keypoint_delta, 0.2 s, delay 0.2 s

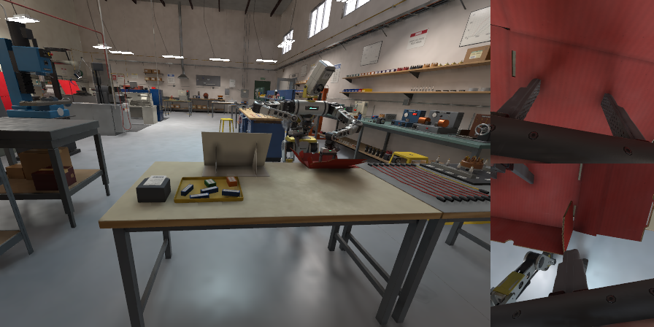R 428 362 1562, 24 95 -18, -87 12 -48, 0. L 632 470 1455, 0 100 -1, -99 0 -10, 88. Base. Camera 485, 1 32 95, 100 -5 0

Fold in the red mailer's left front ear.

R564479499485515541437497457 L502513503495500504504500501 B500500500
